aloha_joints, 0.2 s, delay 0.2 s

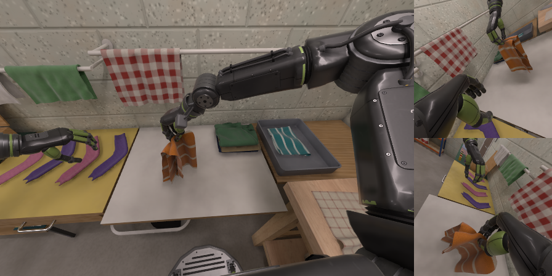R joints 121 20 -119 102 105 -30 18, 462 53 236, 2 4 -100, 49 87 5, 1, tips 16 43 122, 22 59 126, 4 58 125, -13 53 122, -27 55 109. L joints 62 87 -63 99 133 -51 -58, 457 359 212, 20 -26 -94, -57 75 -33, 45, tips 15 -17 124, 21 -77 126, 4 -77 126, -13 -78 121, -28 -80 110. Torso joints 435. Base. Head -8 45. Camera 103 -9 586, 70 -10 -71, -14 -99 0
[1.086, 1.511, -1.092, 1.720, 2.321, -0.890, -1.014, 0.47, 0.015, -0.017, 0.124, 0.021, -0.077, 0.126, 0.004, -0.077, 0.126, -0.013, -0.078, 0.121, -0.028, -0.080, 0.110, 2.114, 0.345, -2.069, 1.786, 1.828, -0.531, 0.306, 0.01, 0.016, 0.043, 0.122, 0.022, 0.059, 0.126, 0.004, 0.058, 0.125, -0.013, 0.053, 0.122, -0.027, 0.055, 0.109, 0.435, 0.000, 0.000, 0.000, -0.139, 0.785]

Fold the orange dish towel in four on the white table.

[1.085, 1.510, -1.093, 1.720, 2.320, -0.888, -1.014, 0.47, 0.015, -0.017, 0.124, 0.021, -0.077, 0.126, 0.004, -0.077, 0.126, -0.013, -0.078, 0.121, -0.028, -0.079, 0.110, 2.262, 0.290, -2.190, 1.890, 1.538, -0.529, 0.925, 0.00, 0.017, 0.057, 0.116, 0.021, 0.049, 0.121, 0.004, 0.054, 0.123, -0.013, 0.054, 0.122, -0.027, 0.055, 0.109, 0.436, 0.000, 0.000, 0.000, -0.142, 0.786]
